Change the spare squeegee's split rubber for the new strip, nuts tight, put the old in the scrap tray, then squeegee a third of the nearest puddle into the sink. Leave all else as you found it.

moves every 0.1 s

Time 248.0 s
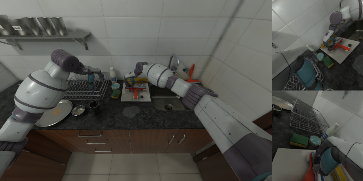C542 R486646429500600500414500551024t521535653i533580655m509580655e579586329 L433604378500600500475500403087t521495653i530389655m506388654e367610277 E500542

Rt500505500i500499500m500496500
Rt500501499i500498499m500499499
Rt501506498i500495498m500497498
Rt501511497i499492498m500495498
Rt501512497i499492498m499495498
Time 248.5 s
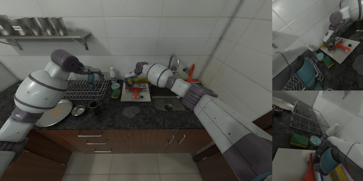C542 R486646429499600500414499551018t521538653i534578655m509575654e579586329 L433604378500600500475500403087t521495653i530389655m506388654e367610277 E500542

Rt501512497i499492498
Rt501508498i499494498m500498499
R500500499500501500500
R500500500500510500500
R499500500500521499500
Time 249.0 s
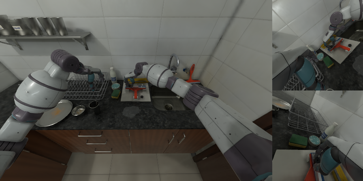C542 R486646429500600500419500559018t521538653i534578654m509575653e580586329 L433604378500600500475500403087t521495653i530389655m506388654e367610277 E500542

R499500499500529499500t502509498
R499500498500532500500t502510498i499493499m500496499
R500500499500535500500t503512497i499492498m499495499
R499500499500538500500
R498500499501541499500t503513496i499491497m499495498
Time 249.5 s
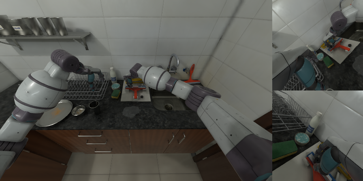C542 R486646429499600499467501594017t520538653i534577655m508575654e582587328 L433604378500600500475500403087t521495653i530389655m506388654e366610278 E500542

R498500500501543499500m500495498
R499500500500543499500
R499500500500541499500
R499500499500534498500t502509498i499495499m500497499
Rt500502500i500499500m500499500
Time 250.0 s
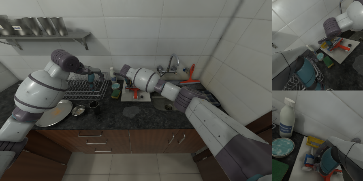C542 R486646429499600500532501595017t520538653i535577655m509575654e569591329 L433604378500600500475500403087t521495653i530389655m506388654e367610278 E500542

R499499499500504498500t500499500i500501500m500501500
R500500499500497499500
R500500499500490500500t501499500i500501500m500501500e510497500
R500501499500472500500i500501500m500501500
R500500500500456500500t500496500i500503500m500504500e540488498
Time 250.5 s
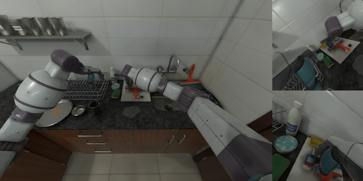C542 R486646428501600500508500600022t521536653i535580655m509577654e572590329 L433604379500600500475500403087t521495653i530389655m506388654e367610278 E500542

R502501500500452501500
R502499501500457501500t500498500i500503500m500504500
R501501501499460502500e517493498
R501500501499462502500i499501500m500502500
R501499502500464502500t501500500m500502500
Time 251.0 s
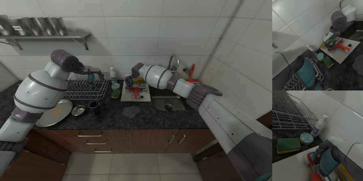C542 R486646429501600500439501579028t520534653i534583655m509582654e583585329 L433604378500600500475500403087t521495653i530389655m506388654e367610278 E500542

R501500501500465501500
R501500501499467501500t501501501i500497500m500500501
R500500500499478501500t500504501i500494500m500496501
Ri500494500m500496500
Rt500505500i500499500m500494500
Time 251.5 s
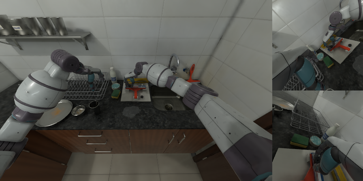C542 R486646429500600500414500551022t521537654i534578655m509579655e579585329 L433604378500600500475500403087t521495653i530389655m506388654e367610277 E500542

Rt500503499i499498499m500499499
Rt501507498i499496499m500499499
Rt501506498
Rt501504498
R500500500t501505498m500499499
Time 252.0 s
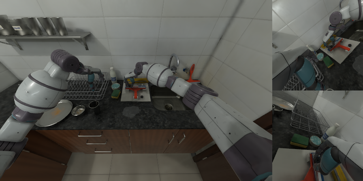C542 R486646429500600500414500551020t521538653i534578655m509578654e579585329 L433604378500600500475500403087t521495653i530389655m506388654e367610277 E500542

R500500500500509500500t501506498i499496498m500498499
R500500499500520500500t501505499m500499500
R501500499500528500500t501506499
R501500499500532500500t502508498i499496499m500498499
R500499500500535500500t502510498i499494499m500497499
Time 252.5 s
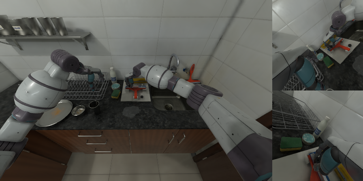C542 R486646429500600499441500581019t521539653i533579654m509578654e583585328 L433604378500600500475500403087t521495653i530389655m506388654e366610278 E500542

R499500499500537499500t502511497i499493498m500496498
R498499499501539499500
R498499499501541499500t502511497i499492498m500495498
R498499500501543499500
R499499501500542499500m500495499
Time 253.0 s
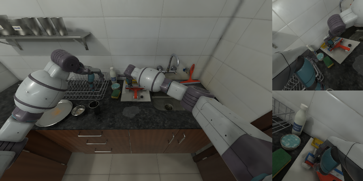C542 R486646428499600500501500600018t521539653i534578655m509578653e577589329 L433604378500600500475500403087t521495653i530389655m506388654e366610278 E500542

R498500500500536498500t502509498i499494498m500497499e464501505
R499500500500521498500t501503499i500498499m500499499
R500499500500506498500t500499500i500501500m500501500
R501500500500498499500
R500500499500493499500i500501500m500501500
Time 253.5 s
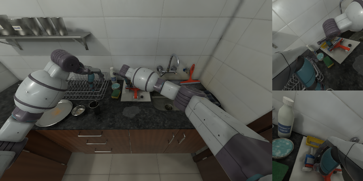C542 R486646429500600500532500595021t520538653i534579655m509578654e568589330 L433604378500600500475500403087t521495653i530389655m506388654e367610277 E500542

R500500499500476500500t500499500i500501500m500501500
R500500500500458500500t500497500i500503500m500503500e538490497
R502500501500452500500m500503500
R502498501500456501500t500498500e529487498
R502500500499460502500t501499500
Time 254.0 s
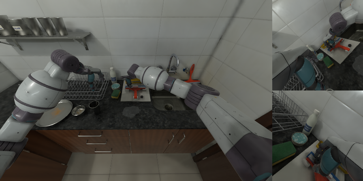C542 R485647428501600500464500593027t520535653i534582655m509582654e580585329 L433604378500600500475500403087t521495653i530389655m506388654e366610278 E500542

R501500501499462502500t501499500
R501499501500463502500t501498501m500501501
R501499501500465502500
R502500501499466501500t500500501i500499500
R500500501499475501500t500504500i500495500m500497500
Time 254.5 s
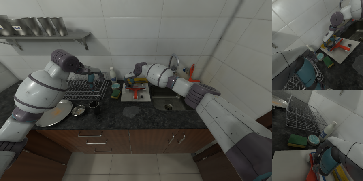C542 R486646429501600500416500555029t521533654i534582655m509583655e581584329 L433604378500600500475500403087t521495653i530389655m506388654e366610278 E500542

Rt500507500m500495500
Ri499495500m500495500
R501500499500500500500t500501500i499499500m500500499
Rt500504498i499497499m500500499
Rt501509497i499495498m500498498
